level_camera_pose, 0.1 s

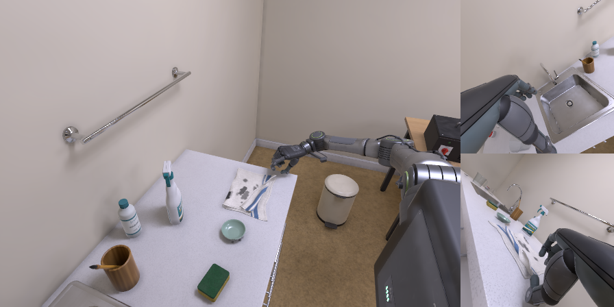R 212 781 910, -55 82 -16, -75 -57 -34, 28, tips 20 24 128, 20 87 129, 7 52 89, -12 48 77, -26 47 68. L -152 310 -89, 0 100 0, 93 0 -37, 114, tips 18 13 147, 25 -124 148, 5 -124 149, -15 -125 145, -33 -123 122. Camera 822, 0 59 81, 100 1 0
R553695477445582484425443466028t500500500i500500500m500500500r500500500l500500500 L462577228500600500593500463114t500500500i500500500m500500500r500500500l500500500

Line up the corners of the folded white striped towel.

R553690474457589485417454467028r500500501l500500502
